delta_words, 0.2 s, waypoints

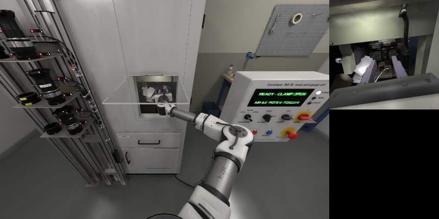R -9 342 732, -1 0 100, 99 -12 1, 42. Base. Head 0 34. Camera 620, 0 57 82, 100 0 0

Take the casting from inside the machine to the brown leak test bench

R left 3 up 2 away 60 B500500500 E501497
